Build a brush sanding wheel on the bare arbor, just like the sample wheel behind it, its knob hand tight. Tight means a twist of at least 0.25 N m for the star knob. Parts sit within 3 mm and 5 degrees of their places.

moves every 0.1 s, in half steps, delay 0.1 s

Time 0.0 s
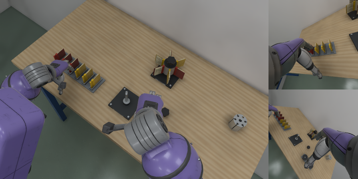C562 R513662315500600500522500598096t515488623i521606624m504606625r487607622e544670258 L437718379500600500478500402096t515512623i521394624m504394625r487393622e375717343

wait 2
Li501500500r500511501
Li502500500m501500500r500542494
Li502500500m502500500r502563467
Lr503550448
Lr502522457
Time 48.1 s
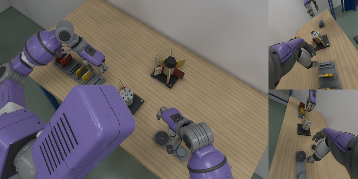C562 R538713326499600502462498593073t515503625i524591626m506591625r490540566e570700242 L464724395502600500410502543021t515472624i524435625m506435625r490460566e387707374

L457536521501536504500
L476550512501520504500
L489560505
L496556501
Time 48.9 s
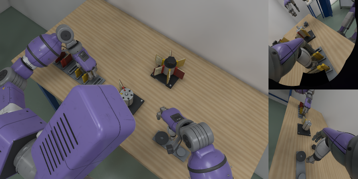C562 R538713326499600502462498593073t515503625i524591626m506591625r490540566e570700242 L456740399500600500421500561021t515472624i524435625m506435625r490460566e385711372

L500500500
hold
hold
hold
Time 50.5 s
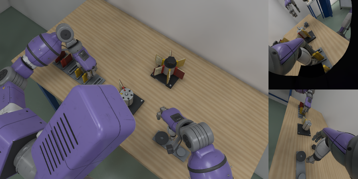C562 R538713326499600502462498593073t515503625i524591626m506591625r490540566e570700242 L456736399500600500421500561006t515465625i524444625m507445626r490460566e386710373

L511426495i500504501e515472516
L530428485504500496500i500505500
L552444473509500492500t501493498i499501499m500503499r500500499
L578460460513500488500t501488497i499502498m499505498r500500497
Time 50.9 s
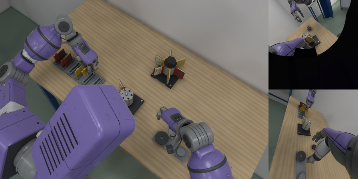C562 R538713326499600502462498593073t515503625i524591626m506591625r490540566e570700242 L462722396502600503421500561005t515466625i524447626m507445625r490460566e390706376

L593474453515500486500t502485495i498503497m499506497
L598480452515502486500i498506497r500500497
L599480450515502486500t501488496m500506497r500500497
L598480449515502483500i499507498
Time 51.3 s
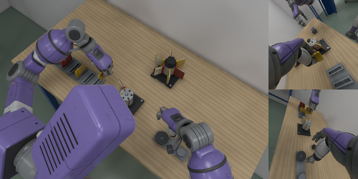C562 R538713326499600502462498593073t515503625i524591626m506591625r490540566e570700242 L482717387511598513421501562002t515463624i523445625m506446625r490460562e401708378

L596478448515502483500r500500497
L591480450513500485500
L585482456513500488500r500499497
L565496469510500490500
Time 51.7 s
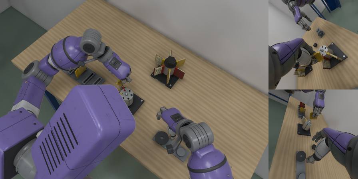C562 R538713326499600502462498593073t515503625i524591626m506591625r490540566e570700242 L501713377521595523422502562002t515463624i524446625m507446625r490459559e415709379

L539508483507500493500
L517510492r500499498
hold
hold
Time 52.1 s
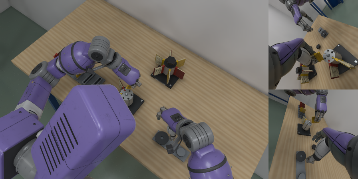C562 R538713326499600502462498593073t515503625i524591626m506591625r490540566e570700242 L507714375524594526422503562002t515463624i524446625m507446625r490458556e419711379

L499500501499502499500
hold
L501500501500500500500
hold
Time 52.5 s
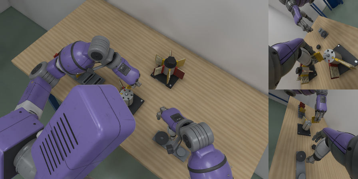C562 R538713326499600502462498593073t515503625i524591626m506591625r490540566e570700242 L507714375525594525422503563002t515463624i524446625m507446625r490458556e419711379

L500500500
hold
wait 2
L499500501
hold
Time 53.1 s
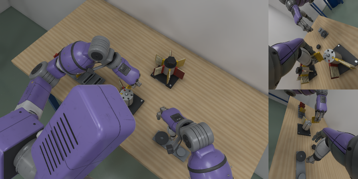C562 R538713326499600502462498593073t515503625i524591626m506591625r490540566e570700242 L507714375524594526422503563002t515463624i524446625m507446625r490458556e418711379

hold
hold
L501502501493498501500t500489496r500499500
L503504503486498505500
L504504504481498507500
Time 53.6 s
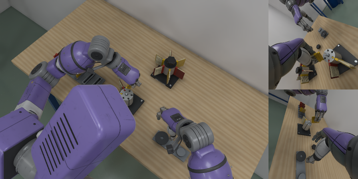C562 R538713326499600502462498593073t515503625i524591626m506591625r490540566e570700242 L507714375523595523422505562003t515463624i524446625m507446625r490457556e419711379

L504504504483498508500
L503506503489498505500
L500508500
L497510497
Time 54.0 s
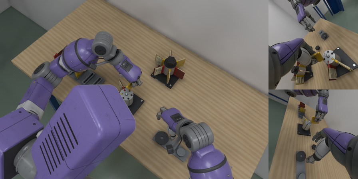C562 R538713326499600502462498593073t515503625i524591626m506591625r490540566e570700242 L507715375519597513421507561003t515464624i524446625m507446625r490457556e421711379

L497506497
L499506499
L500506500
hold
